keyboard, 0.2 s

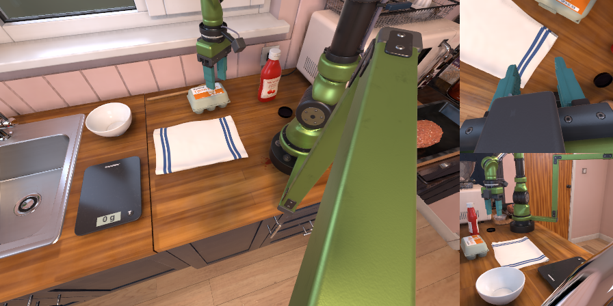R -42 347 531, -1 100 0, 55 0 84, 50. Camera 537, 0 81 58, 100 0 0

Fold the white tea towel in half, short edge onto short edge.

> a1 r2 s1
